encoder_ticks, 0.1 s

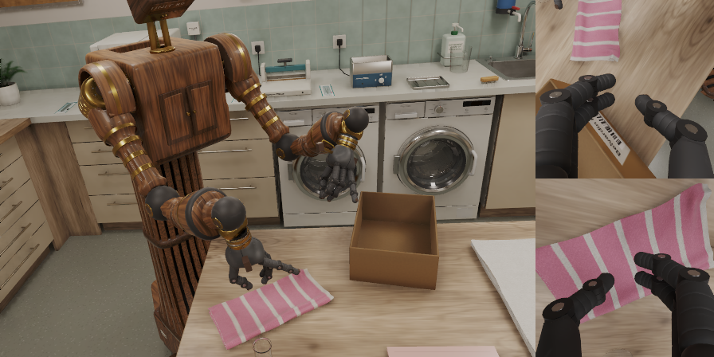R joints 38 -2 74 12 -112 -55, 642 -169 85, -1 22 -98, 49 85 19, 22, tips 0 -21 145, 23 19 147, 0 19 147, -23 103 129. L joints 31 10 94 53 -112 3, 591 153 175, 7 -63 -78, -94 23 -27, 22, tips 0 21 145, 23 -19 146, 0 -19 147, -23 -103 129. Torso joints 821. Camera 1355 -665 827, -69 55 -47, 65 75 -9
2483,2026,2892,2186,769,1426,22,0,-21,145,23,19,147,0,19,147,-23,103,129,2397,2161,3121,2652,769,2084,22,0,21,145,23,-19,146,0,-19,147,-23,-103,129,821

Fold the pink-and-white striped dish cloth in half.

2543,1980,2789,2078,774,1319,22,0,-21,145,23,19,147,0,19,147,-23,103,129,2397,2160,3121,2652,769,2084,22,0,21,145,23,-19,147,0,-19,147,-23,-102,129,821
